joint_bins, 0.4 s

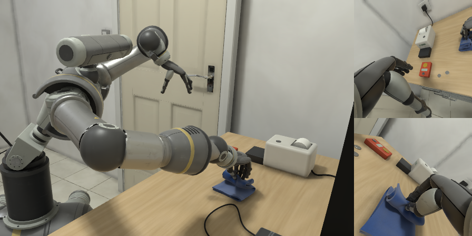R joints -42 108 69 105 101 -20 -14, 743 -266 50, 26 20 -94, 75 58 33, 1, tips 13 30 104, 18 43 106, 6 45 106, -11 39 102, -24 40 92. L joints 155 26 -78 122 84 -101 95, 585 -2 260, 0 0 -100, -100 0 0, 81, tips 13 10 103, 18 -89 104, 3 -90 105, -11 -90 102, -24 -88 86. Torso joints 87. Camera 419 -1068 500, 15 94 -30, 99 -15 3

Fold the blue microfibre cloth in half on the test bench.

122 123 126 130 132 138 118 0 128 128 128 128 128 128 128 128 128 128 128 128 128 128 128 128 128 128 128 128 128 128 255 128 128 128 128 128 128 128 128 128 128 128 128 128 128 128 128
